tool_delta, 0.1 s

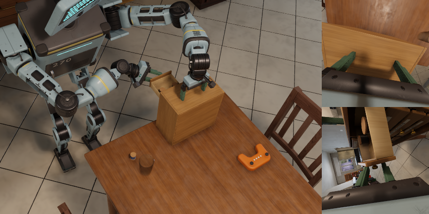R 106 1444 1299, 88 44 16, -39 88 -26, 35. L 265 1385 1161, 0 100 0, -84 0 -54, 110. Camera 1665, 7 79 61, 100 -8 0

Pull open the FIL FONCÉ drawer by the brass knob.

R501500500 L500500506500500500501
